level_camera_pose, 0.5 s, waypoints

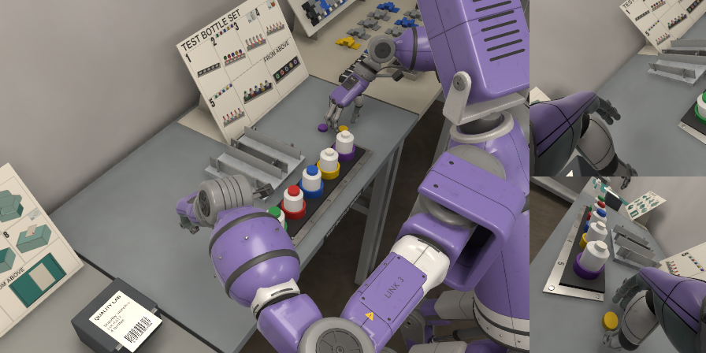R 215 892 1135, -1 100 0, -87 -1 -49, 46, tips 15 16 124, 24 77 125, 6 78 125, -10 40 66. L -119 770 635, 0 100 0, 63 0 -78, 80, tips 15 1 124, 24 -94 126, 6 -94 125, -10 -40 66. Base. Camera 922, -1 70 72, 100 1 0
R554723534499600500413499451046t500500500i500500500m500500500r500500500 L470693409500600500563500422080t500500500i500500500m500500500r500500500 B500500500

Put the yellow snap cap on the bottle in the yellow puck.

R553727534499600500413499451024t500512500i500487500m500487500 L470693409500600500563500422079i500501500
